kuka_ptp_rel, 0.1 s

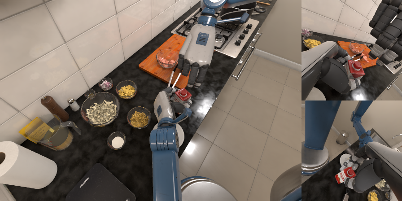R joints 93 10 -106 88 -48 68 94, 549 140 230, 0 -1 -100, -87 49 0, 39, tips 22 36 176, 34 97 178, 9 97 178, -14 57 94, -31 56 84. L joints -29 13 2 132 32 -36 52, 533 182 125, 45 -77 -46, -86 -51 0, 48, tips 22 -30 176, 29 -98 178, 5 -100 178, -18 -101 173, -39 -97 155. Torso joints 588. Camera 145 383 693, 57 -8 -82, -14 -99 0

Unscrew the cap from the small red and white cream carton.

R: PTP_REL {A1 0.26, A2 0.64, A3 -0.75, A4 1.35, A5 -0.51, A6 -3.50, A7 3.83}
R: GRIP(39.5)
L: PTP_REL {A1 0.18, A2 -0.23, A3 -0.89, A4 -0.64, A5 -1.04, A6 0.66, A7 0.38}
L: GRIP(33.4)
SET_torso({t1 -0.9})
